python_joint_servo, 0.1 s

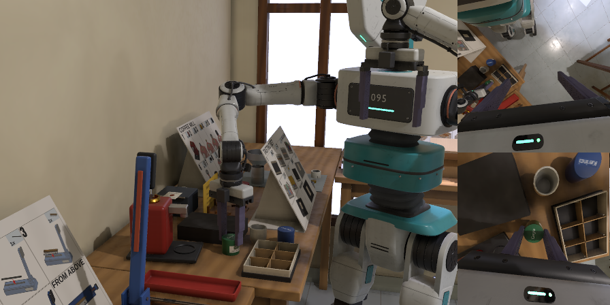R joints 89 45 -112 92 -91 67 -136, 480 -256 845, -1 0 -100, -6 100 0, 51. L joints 117 35 -72 105 -58 114 -99, 345 142 1232, 0 0 -100, 0 100 0, 128. Torso joints 409. Base. Camera 1550 780 1457, -69 -68 -23, -70 71 1
right.servo_j([1.552, 0.788, -1.959, 1.612, -1.595, 1.173, -2.367])
right.gripper.move(0.051)
left.servo_j([2.034, 0.613, -1.251, 1.828, -1.006, 1.998, -1.736])
left.gripper.move(0.128)
torso.move(0.409)
base.move(0.000, 0.000, 0.000)

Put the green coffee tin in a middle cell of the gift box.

right.servo_j([1.589, 0.780, -1.940, 1.649, -1.580, 1.215, -2.295])
right.gripper.move(0.044)
left.servo_j([2.034, 0.614, -1.251, 1.828, -1.006, 1.998, -1.737])
